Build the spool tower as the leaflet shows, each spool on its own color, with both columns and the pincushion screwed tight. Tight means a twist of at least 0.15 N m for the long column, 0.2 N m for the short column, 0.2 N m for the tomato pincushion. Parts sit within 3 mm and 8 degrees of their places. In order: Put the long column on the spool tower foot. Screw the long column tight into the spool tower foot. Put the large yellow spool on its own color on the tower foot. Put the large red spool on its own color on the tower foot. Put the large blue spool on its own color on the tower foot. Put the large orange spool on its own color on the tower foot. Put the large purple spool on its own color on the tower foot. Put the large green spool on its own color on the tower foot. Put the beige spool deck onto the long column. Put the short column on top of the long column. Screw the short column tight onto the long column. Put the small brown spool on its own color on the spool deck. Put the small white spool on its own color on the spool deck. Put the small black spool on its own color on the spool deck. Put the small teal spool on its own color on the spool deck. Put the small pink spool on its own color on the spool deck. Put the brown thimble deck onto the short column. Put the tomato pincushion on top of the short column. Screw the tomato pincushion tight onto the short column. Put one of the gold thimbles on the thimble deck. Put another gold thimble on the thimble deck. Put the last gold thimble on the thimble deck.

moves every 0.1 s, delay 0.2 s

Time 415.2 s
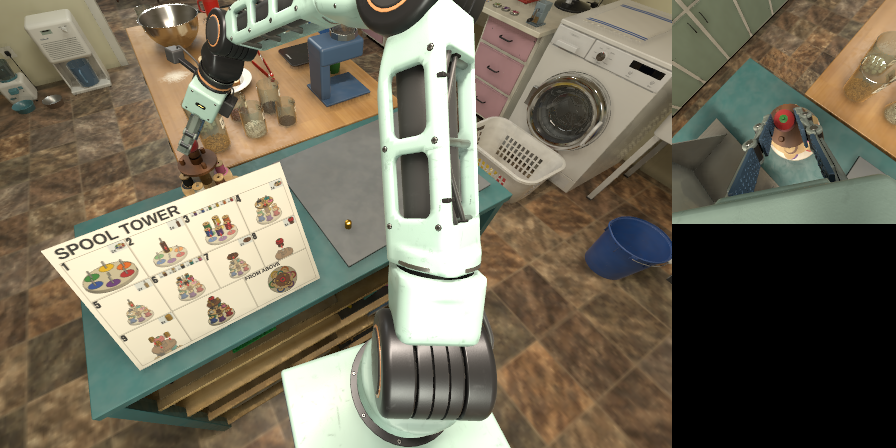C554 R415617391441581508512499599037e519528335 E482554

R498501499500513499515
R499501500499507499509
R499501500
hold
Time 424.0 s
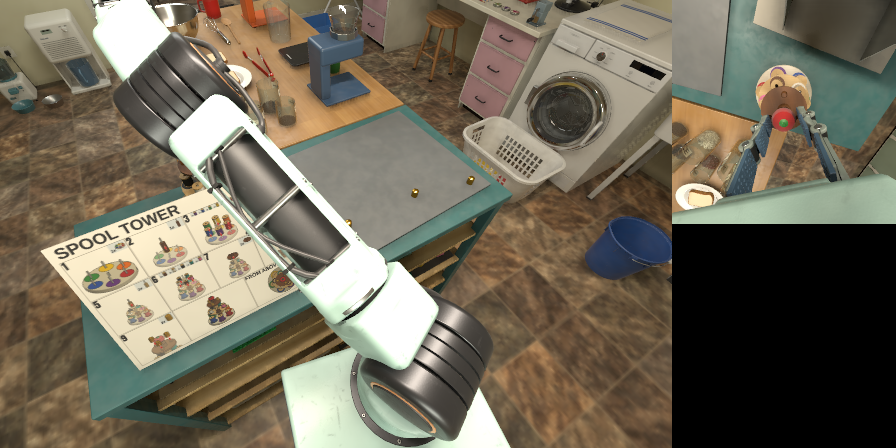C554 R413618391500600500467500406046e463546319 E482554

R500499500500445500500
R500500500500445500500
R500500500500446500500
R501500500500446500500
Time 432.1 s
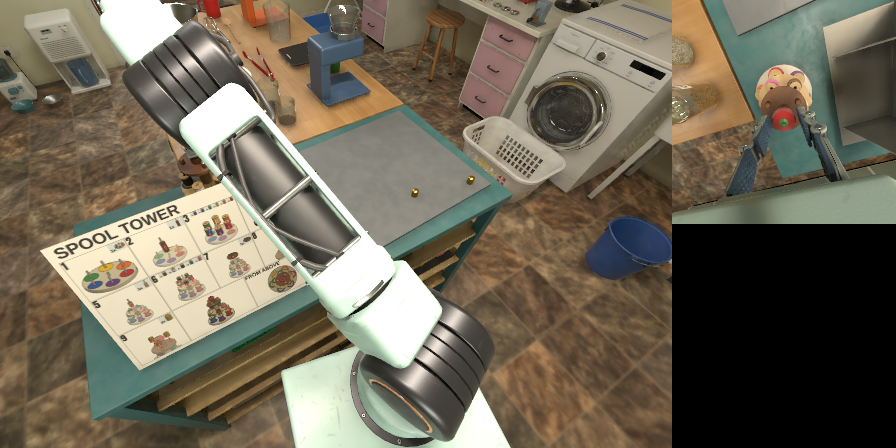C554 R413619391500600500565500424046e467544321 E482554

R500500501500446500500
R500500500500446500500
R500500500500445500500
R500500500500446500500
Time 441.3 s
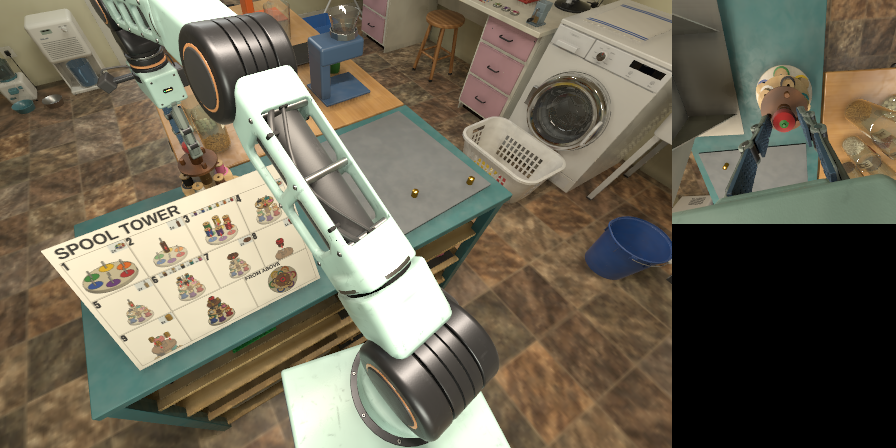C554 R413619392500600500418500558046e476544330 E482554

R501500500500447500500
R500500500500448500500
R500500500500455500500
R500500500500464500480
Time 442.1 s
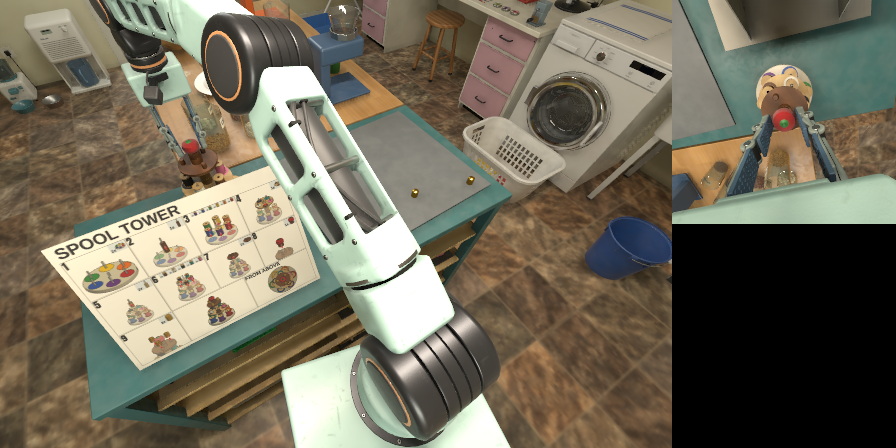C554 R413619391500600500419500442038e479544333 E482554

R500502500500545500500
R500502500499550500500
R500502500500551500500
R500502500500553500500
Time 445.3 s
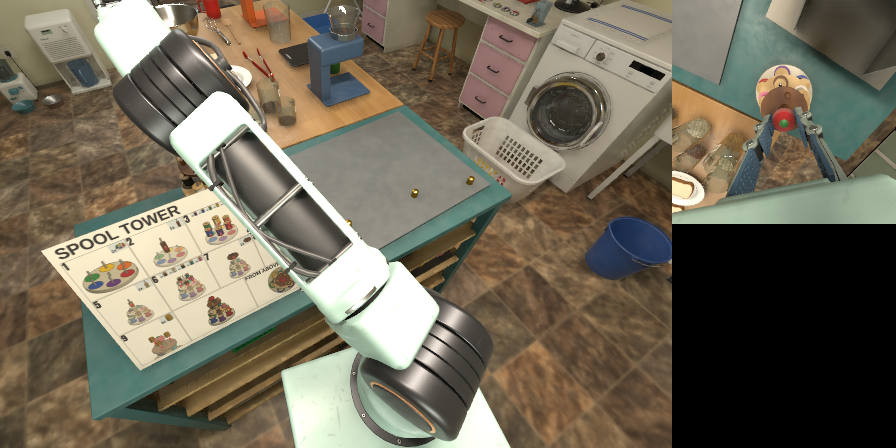C554 R413620391500600500469500405037e463546319 E482554

R500502500499515500500
hold
R500501500500502500500
hold
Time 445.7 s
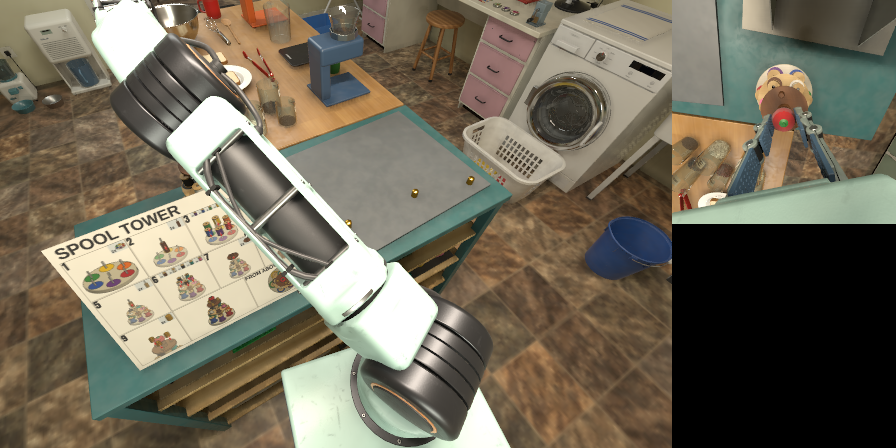C554 R413620391500600500443500418037e462546319 E482554

hold
R500500500500501500514
R500498499500501500510
R500491499
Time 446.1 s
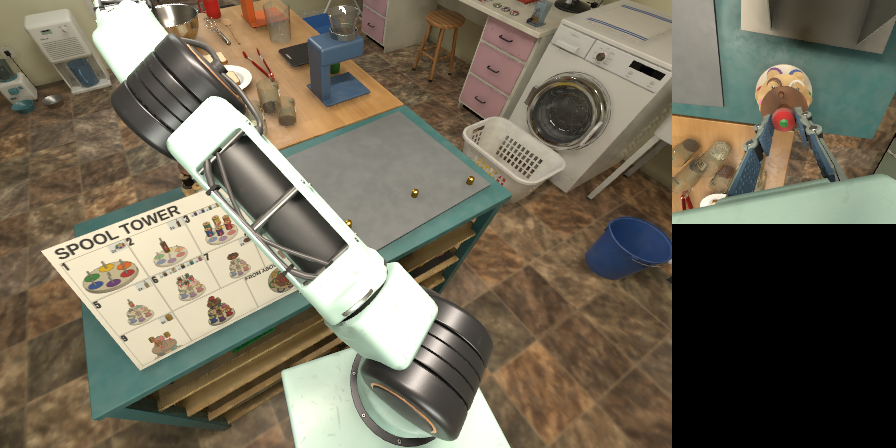C554 R413620391500600500442500418036e462546319 E482554

R500484500
R501479502
R503478501
R512482501
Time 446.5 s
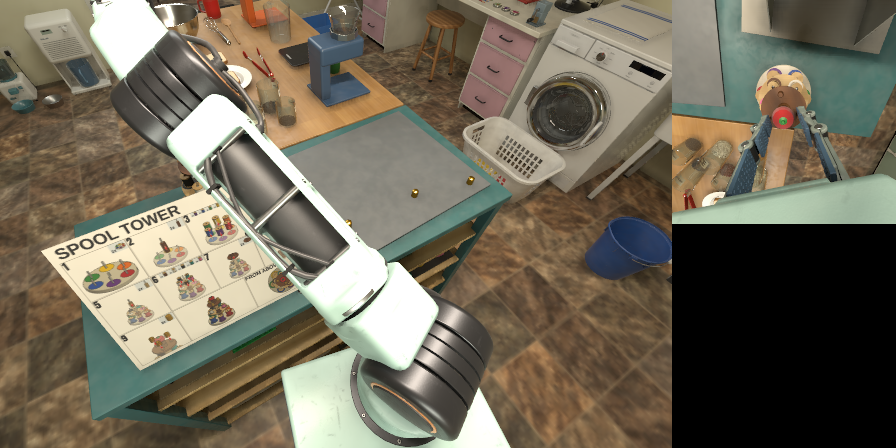C554 R413615391500600500442500419047e463545319 E482554

R524489501500499500486
R537498503500496500500e510477488
R545506504500494500500e512477488
R550511505499492500500e516477492
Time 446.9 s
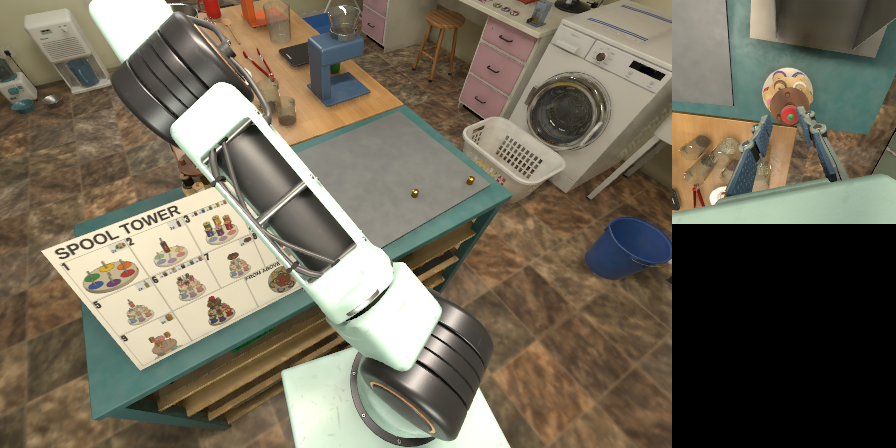C554 R421609392500600500443500418035e467538316 E482554

R553512506500490499500
R552512505500488499500
R550512504500486499500
R551512505500484500500
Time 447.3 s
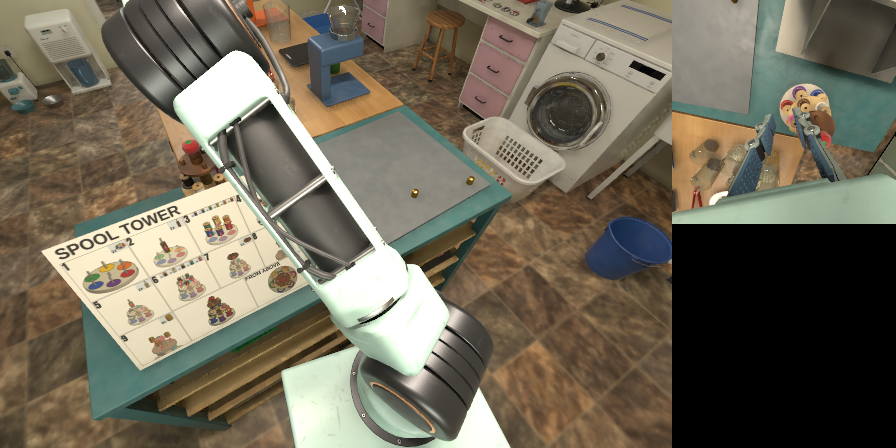C554 R440613395500600500452500412033e473530314 E482554

R552512506500483500500
R552513506500483499500
R551514506500484499500
R551514505500484499500
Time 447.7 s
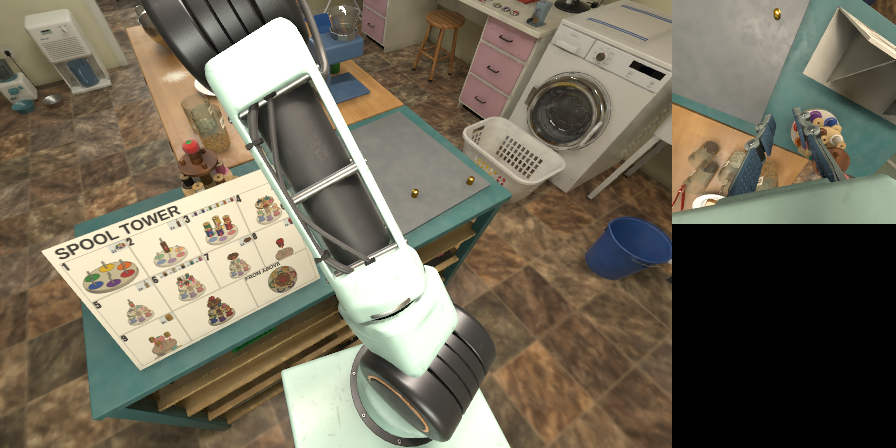C554 R466619398500600500478500403033e484523316 E482554

R551514505500483500500
R551514505500483500500
R551514505500484500500
R549513506500484500500
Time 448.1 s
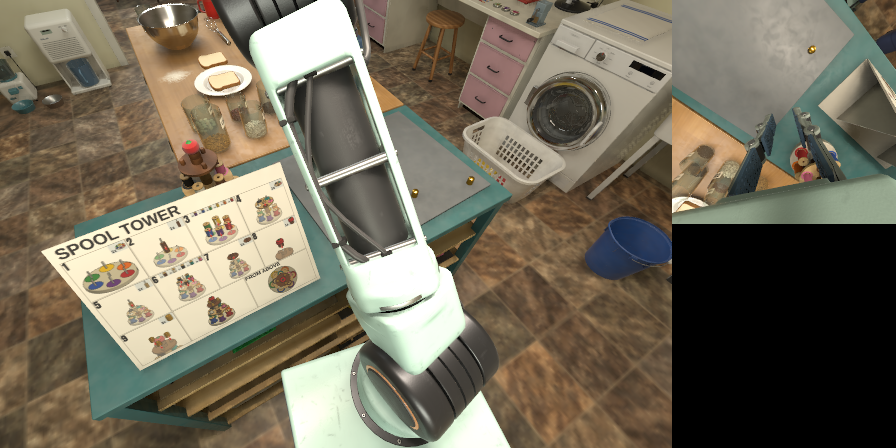C554 R488625400500600500503500400033e494522320 E482554

R549513506500484499500
R549514505500484499500
R551514504500483500500
R551513504501483500500
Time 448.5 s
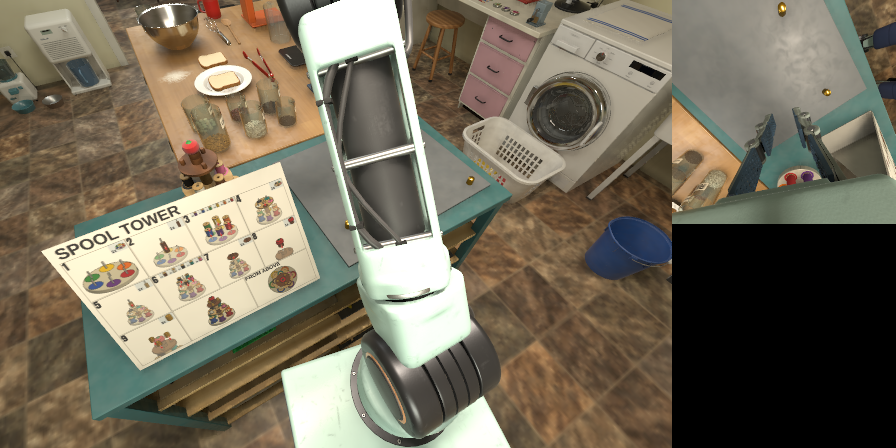C554 R507631403500600500524500403033e501522325 E482554

R551512504501483500500
R550511504500484500500
R552511505500484499500
R551512505500483500500
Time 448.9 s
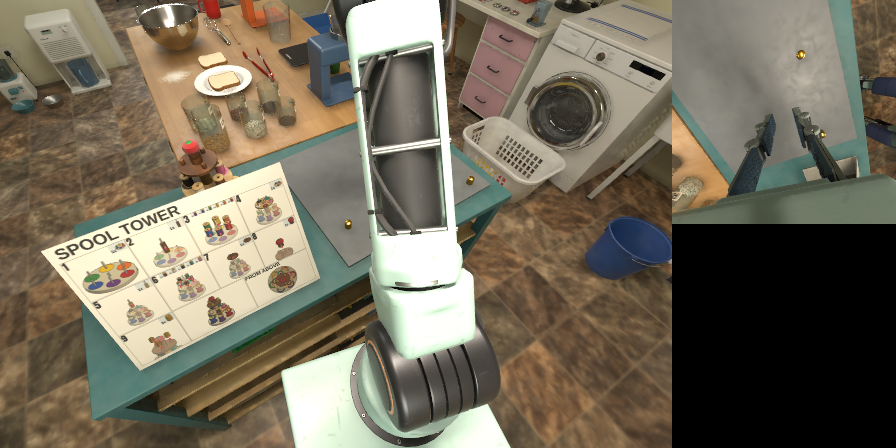C554 R530637405500600500549500413033e512524330 E482554

R550513504500483500500
R550514505501484500500
R551515505501484499500
R551514506501485499500
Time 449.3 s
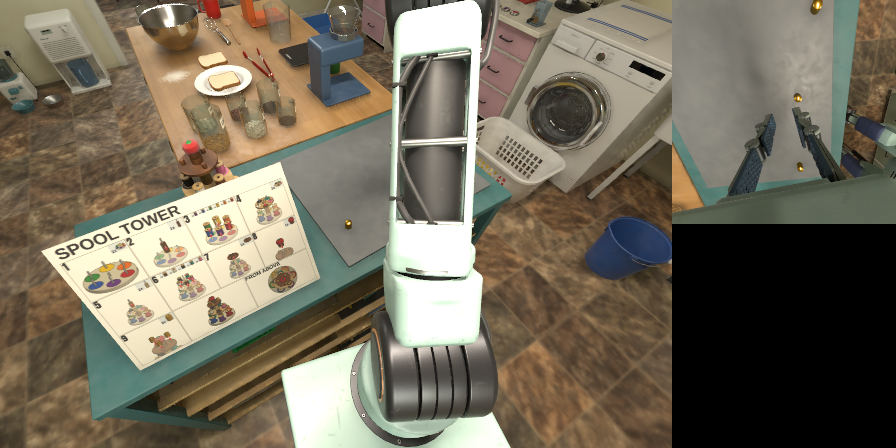C554 R552642408500600499569500428033e525529337 E482554

R552514507500487500500
R550514506500489500500
R548514505501491500500
R546515505501494499500
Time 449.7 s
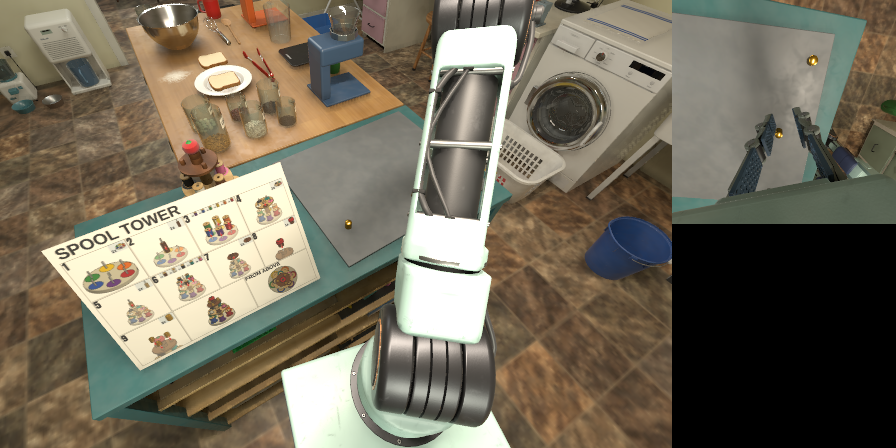C554 R575648411500600500584500445033e539538342 E482554

R541517503501497499500
R526518503501498500500
R513515501
R504508501
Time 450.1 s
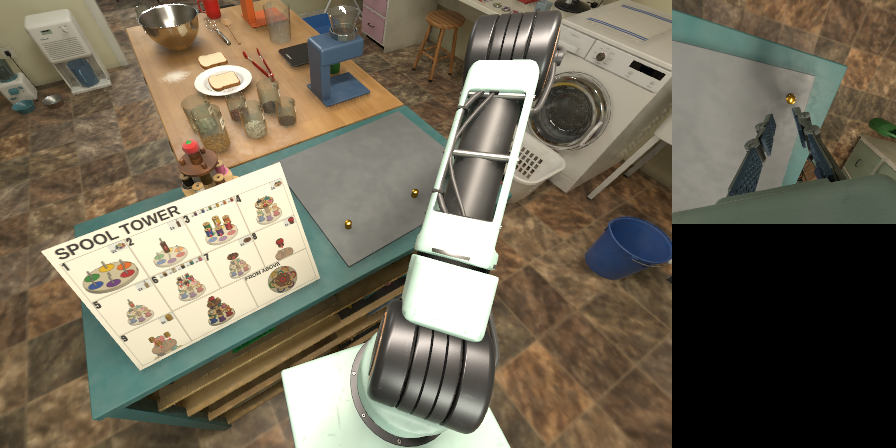C554 R597656413500600500589500454033e554552346 E482554

hold
hold
hold
R501507499
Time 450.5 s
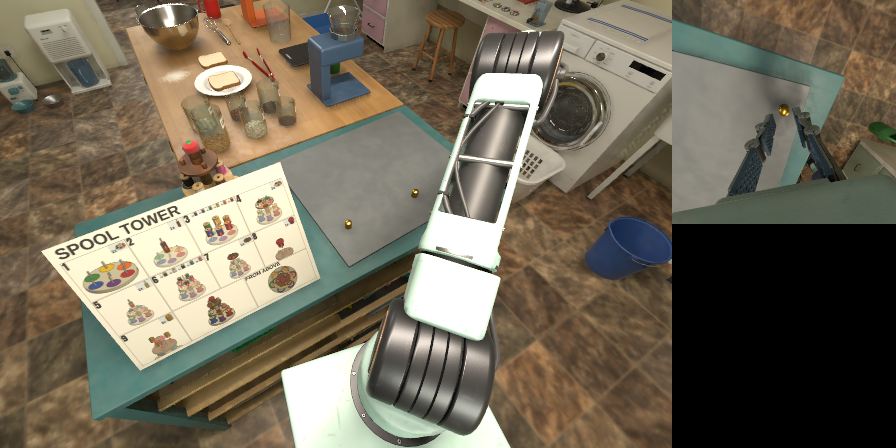C554 R599659414500600500589500455033e555553347 E482554

R501514499
R501517499
R500514499500500500482
R500509499
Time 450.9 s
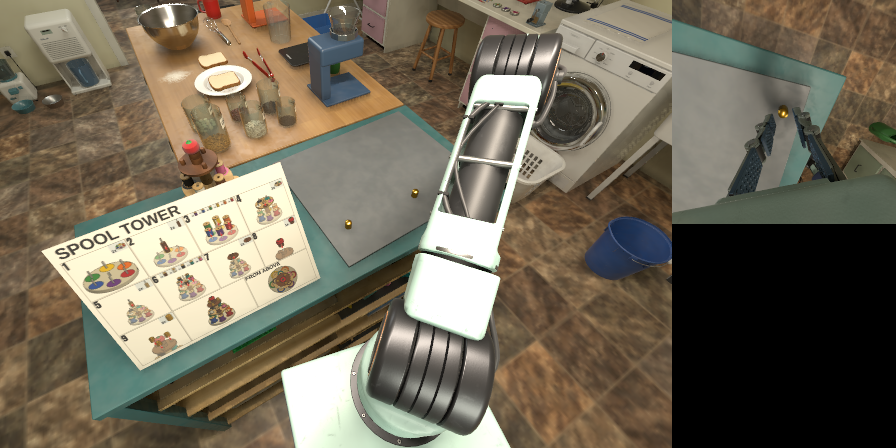C554 R599662413500600500589500455033e555554347 E482554

R500504500
hold
hold
R500501500
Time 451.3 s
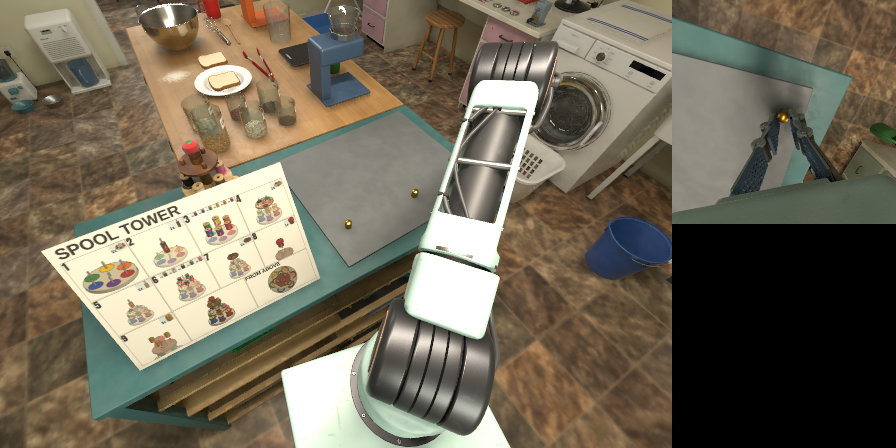C554 R599666413500600500589500455018e556556348 E482554

R500500500
R500494500
R498486500
R491481499
R484482497
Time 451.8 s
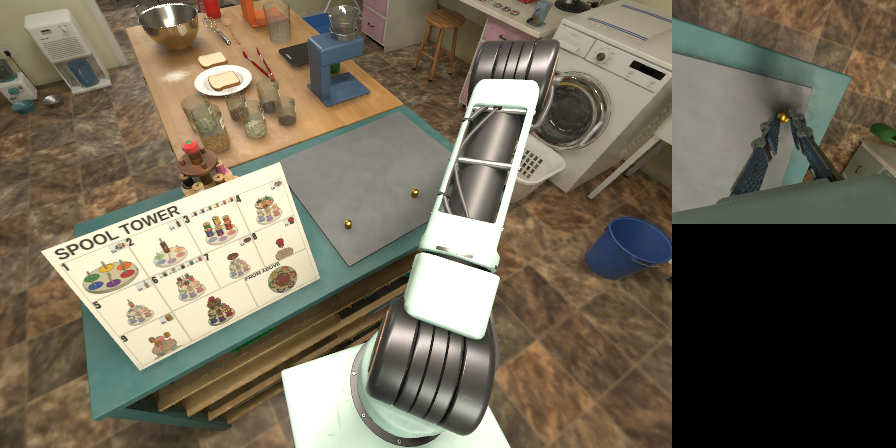C554 R599665413500600500589500455018e556556347 E482554

R482486498500499499500
R484491498
R491496499499499501500
hold
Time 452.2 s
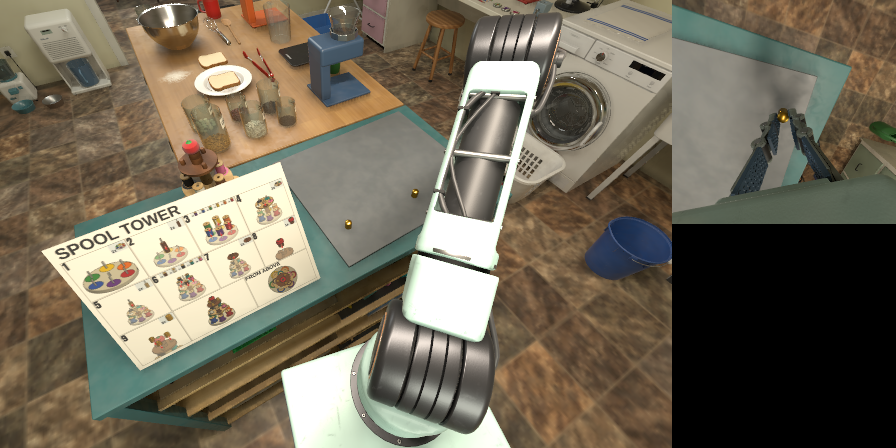C554 R592658412501600501589500455018e551548346 E482554

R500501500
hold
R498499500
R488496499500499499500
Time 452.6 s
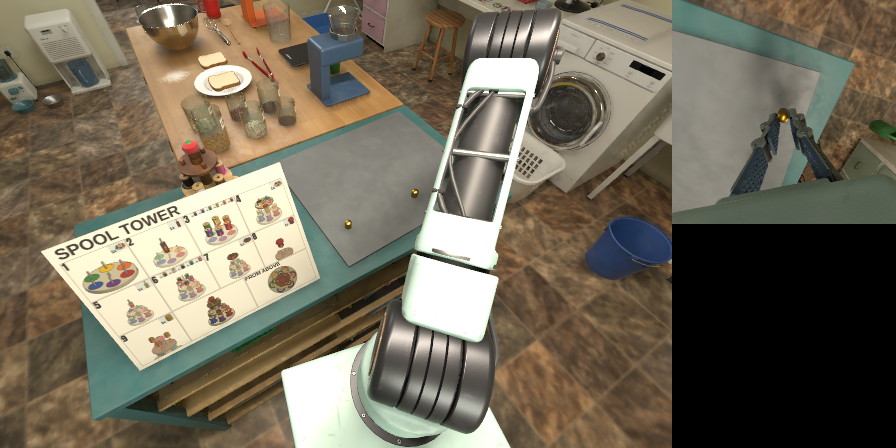C554 R591657412500600500590500456018e550547345 E482554

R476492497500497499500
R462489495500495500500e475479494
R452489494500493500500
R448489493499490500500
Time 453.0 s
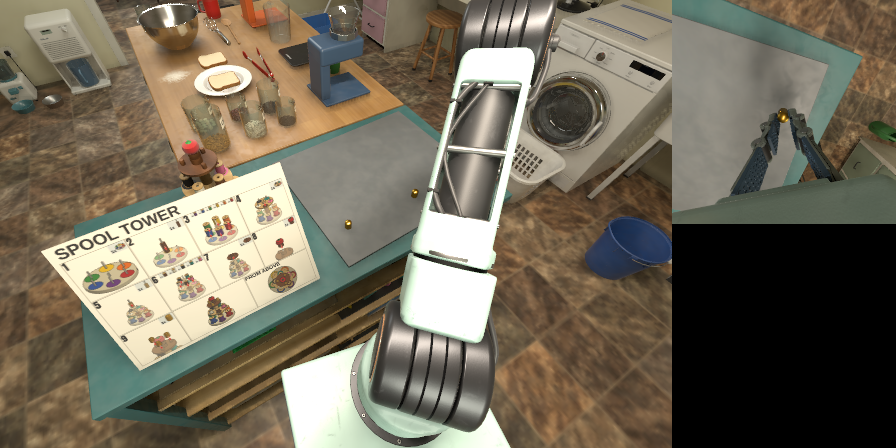C554 R583655411501600501591500459018e547543344 E482554

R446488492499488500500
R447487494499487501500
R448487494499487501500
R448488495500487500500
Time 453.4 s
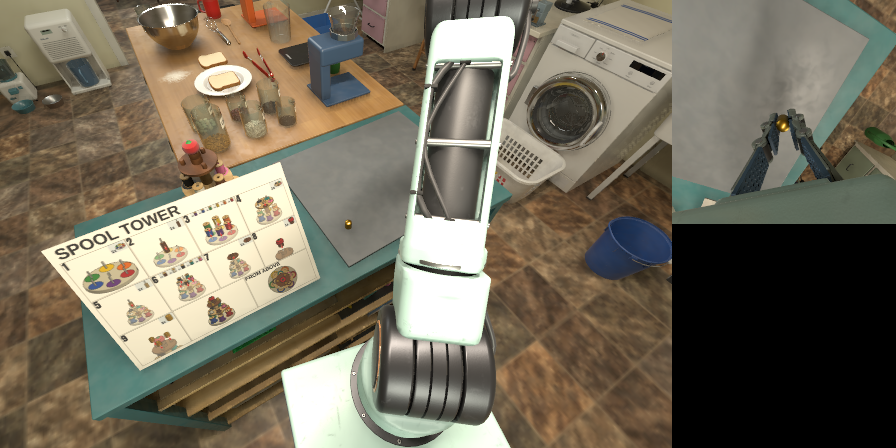C554 R560650407501600501596499474016e534533339 E482554

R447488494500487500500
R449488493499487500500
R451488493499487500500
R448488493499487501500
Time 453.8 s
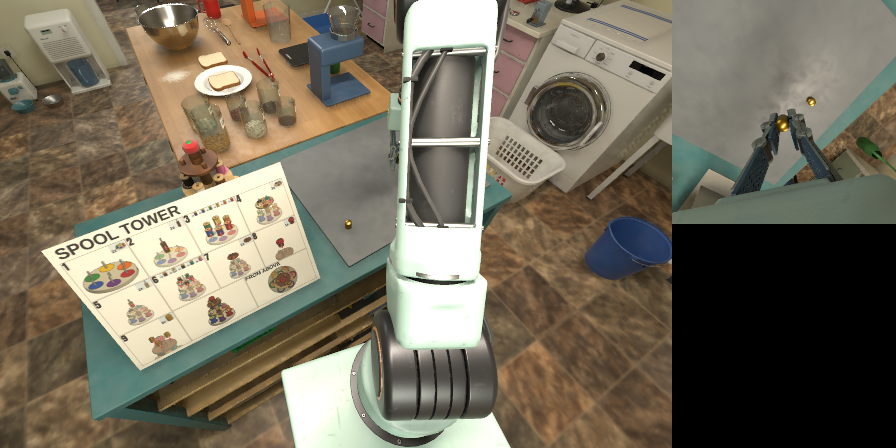C554 R538644404501600501600499493016e524526333 E482554

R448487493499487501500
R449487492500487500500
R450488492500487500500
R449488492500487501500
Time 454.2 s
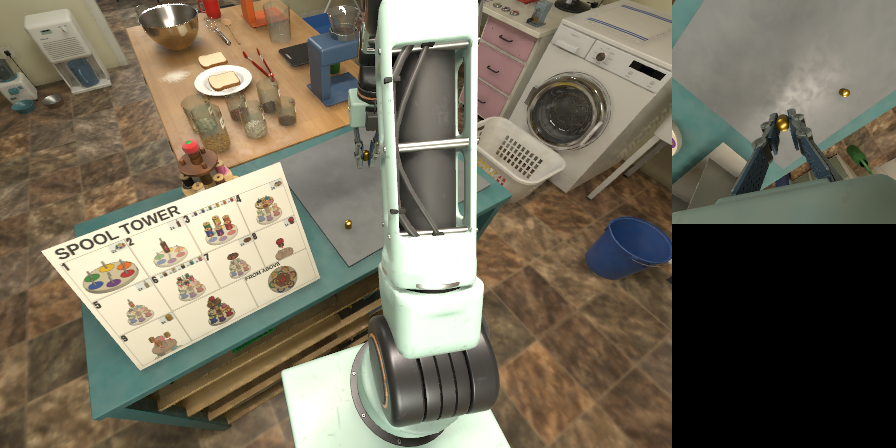C554 R515639401500600500599500514016e516521328 E482554

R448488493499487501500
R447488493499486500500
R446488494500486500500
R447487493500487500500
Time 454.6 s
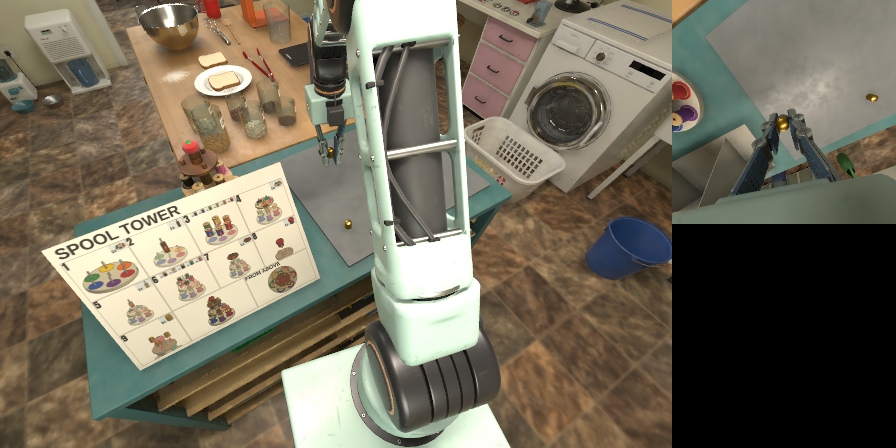C554 R492633397500600500594500533016e509519323 E482554

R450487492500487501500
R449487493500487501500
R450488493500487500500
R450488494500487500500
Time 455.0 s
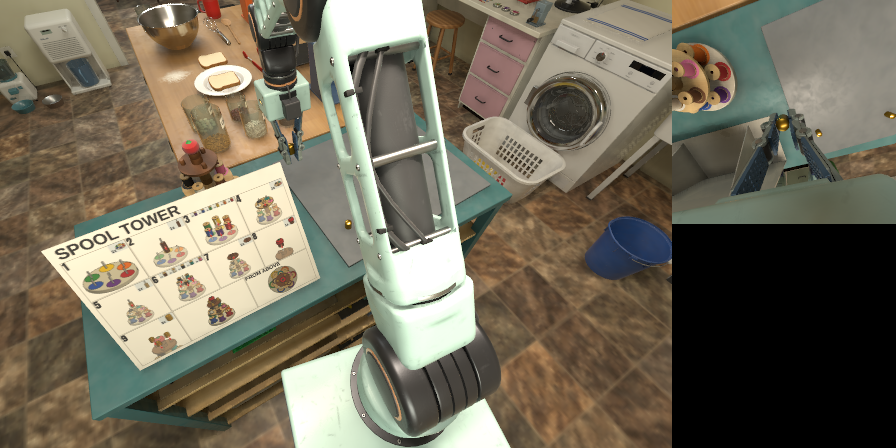C554 R469628393500600500585500552016e502519321 E482554

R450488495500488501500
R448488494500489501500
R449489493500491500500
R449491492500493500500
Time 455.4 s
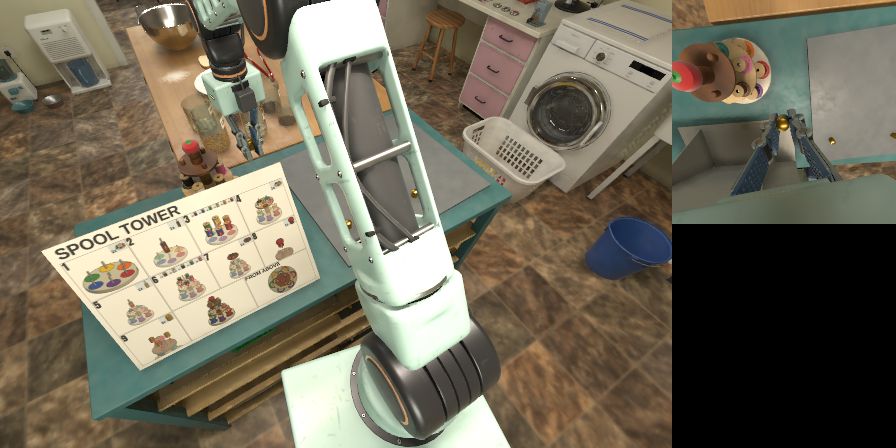C554 R447622390500600500574500567016e494522321 E482554

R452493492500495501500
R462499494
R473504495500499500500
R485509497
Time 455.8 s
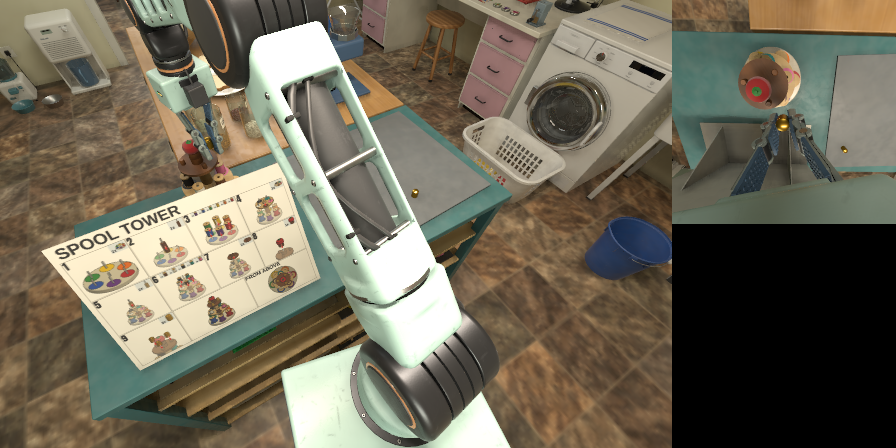C554 R426618386500600500567500574016e484529322 E482554

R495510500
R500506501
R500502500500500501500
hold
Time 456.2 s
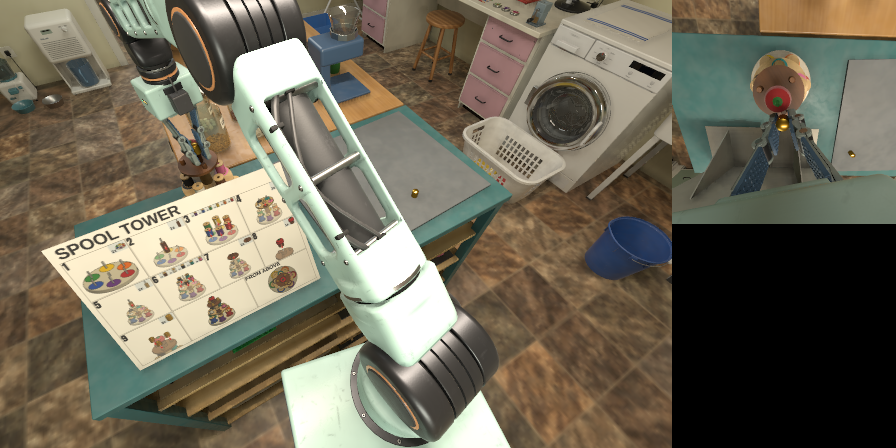C554 R420622385501600500567500575016e479533323 E482554

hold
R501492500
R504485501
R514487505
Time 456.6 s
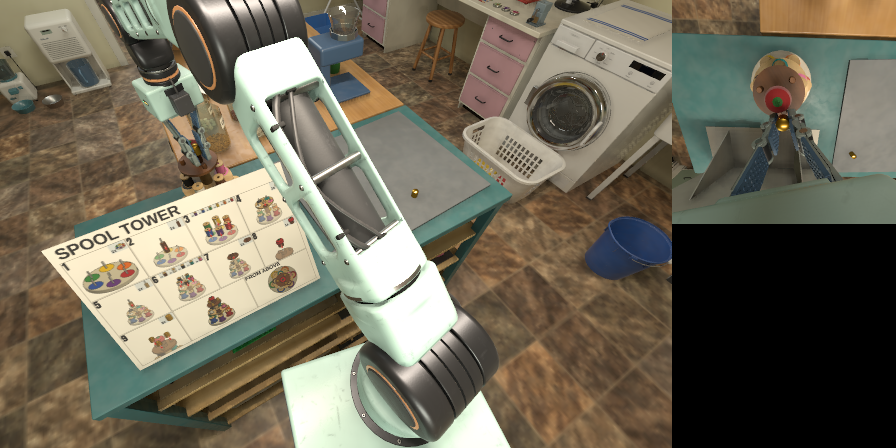C554 R420622385500600500567500575016e479533323 E482554

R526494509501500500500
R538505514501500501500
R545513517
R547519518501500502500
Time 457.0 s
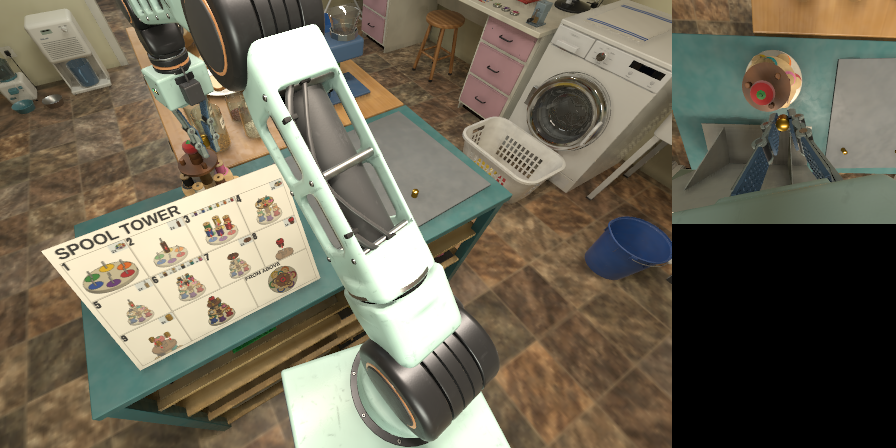C554 R428618388500600501567499575016e483529322 E482554

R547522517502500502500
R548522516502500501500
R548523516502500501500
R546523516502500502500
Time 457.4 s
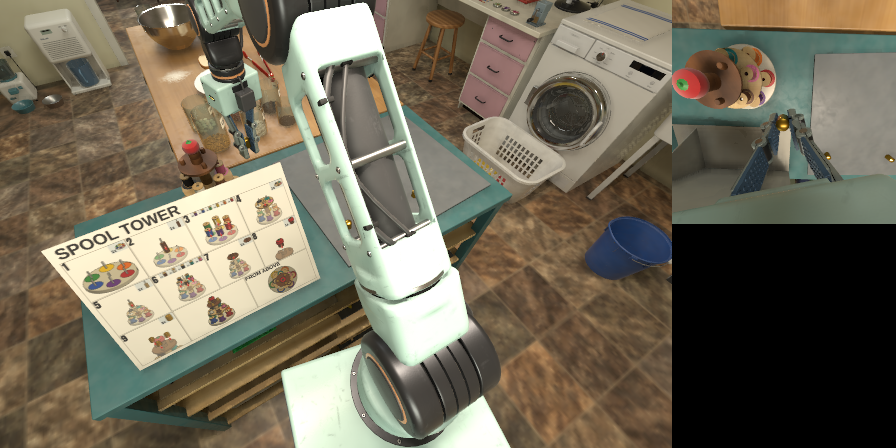C554 R449626396497600503567500575016e493525324 E482554

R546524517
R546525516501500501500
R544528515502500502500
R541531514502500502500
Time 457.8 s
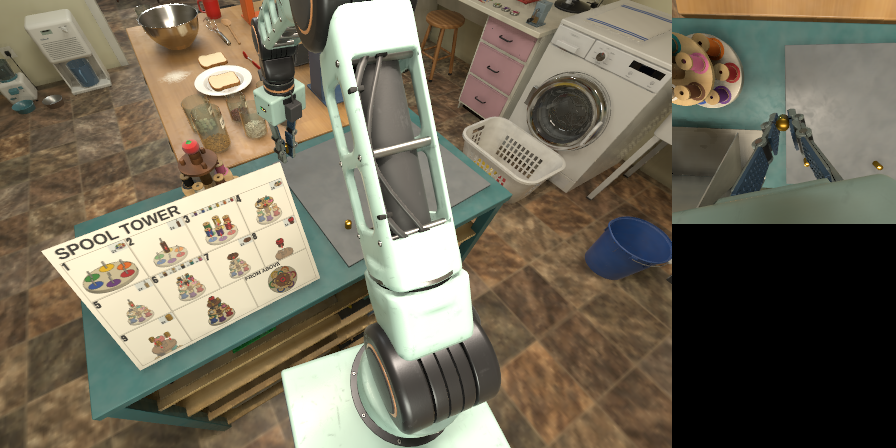C554 R472638405494600505566500575016e505526330 E482554

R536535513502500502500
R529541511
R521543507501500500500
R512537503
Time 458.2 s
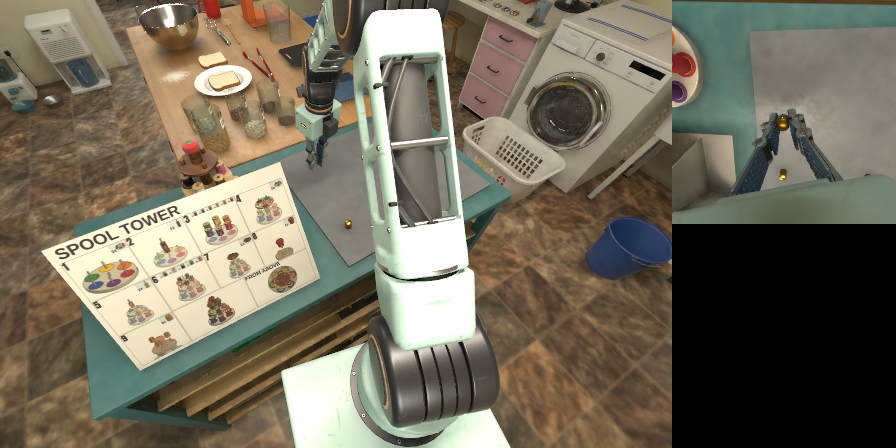C554 R487654411491599507566501575016e513532338 E482554

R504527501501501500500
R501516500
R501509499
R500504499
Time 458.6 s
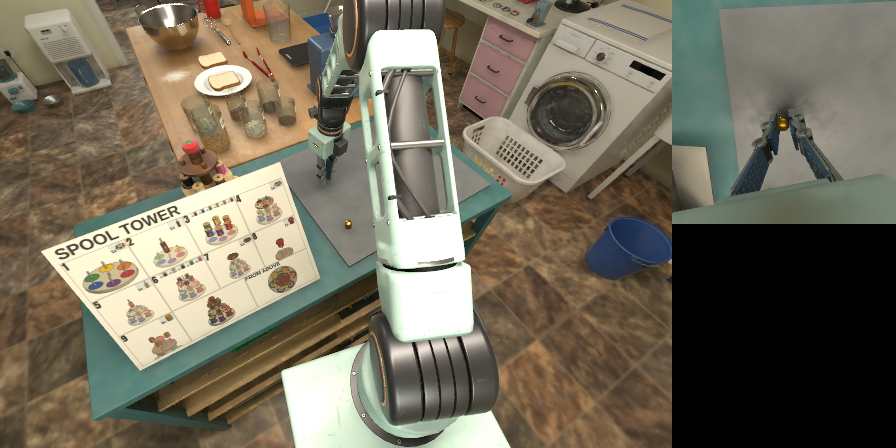C554 R491666412491599508567500574016e514538343 E482554

R500501500500500500504
hold
R500500500
hold
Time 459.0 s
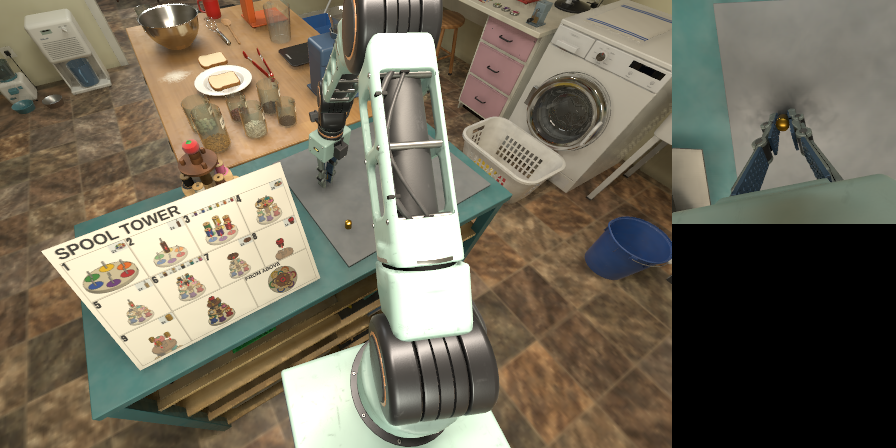C554 R491668411491599508567500574020e514539343 E482554

hold
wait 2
R500498500500500500506
R500497501
R500497501498500497500
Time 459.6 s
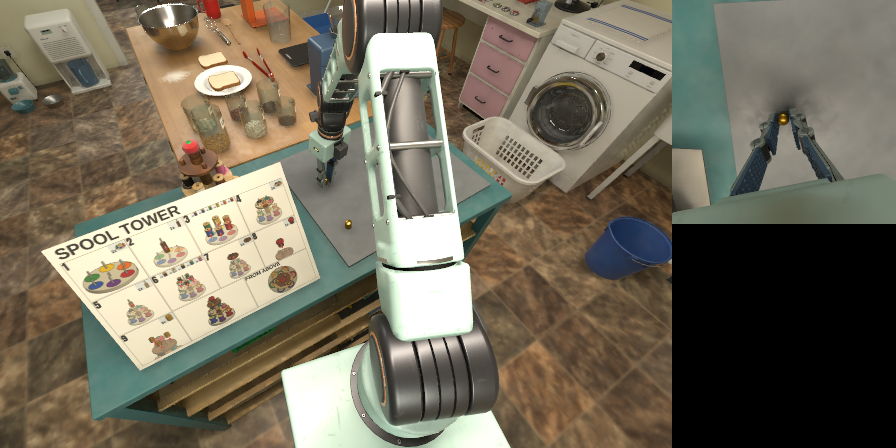C554 R491668411491599508567500574022e514539343 E482554

R500498501496500495500
R499498500495500494500
R500498500495500494488
hold
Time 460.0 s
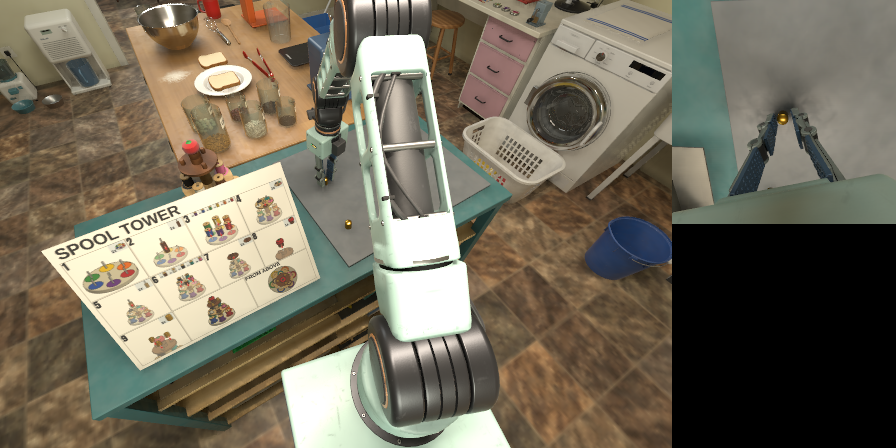C554 R491666412497600503567500574026e510540344 E482554

R500501500499500499500
hold
hold
hold
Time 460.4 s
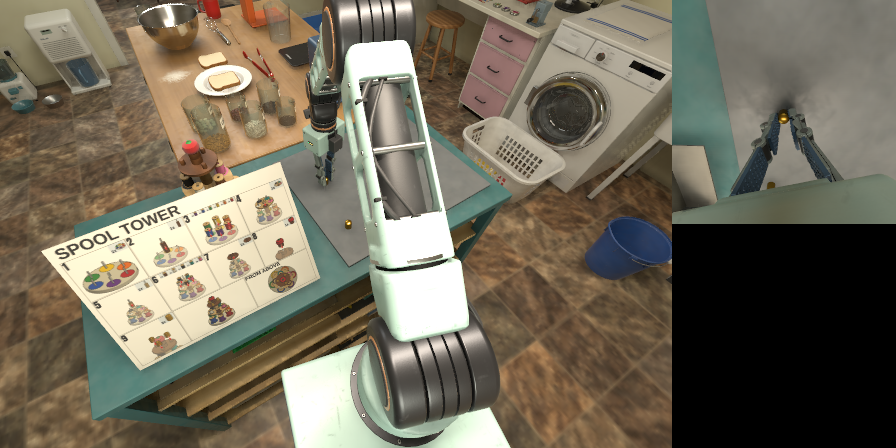C554 R491666412500600501567500574018e508542344 E482554

R500500500
R500495499
R499487499
R496477498
R493472497
R492477497
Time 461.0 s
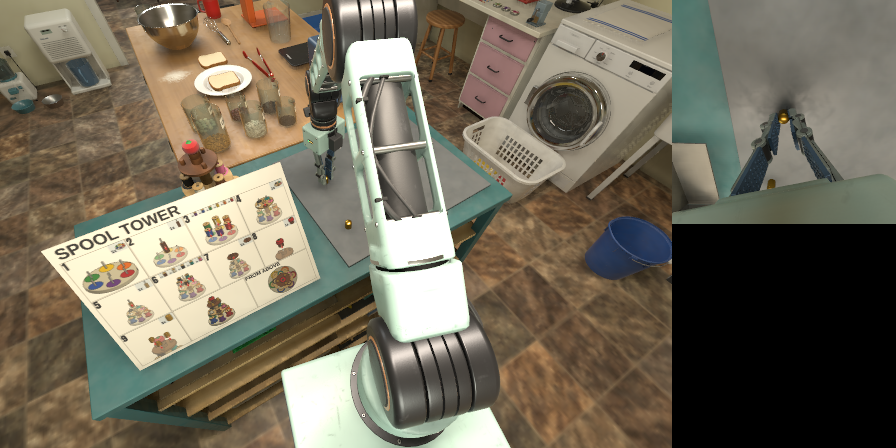C554 R491664411500600501567500574018e508540343 E482554

R492484498
R495493499
R498498500
hold
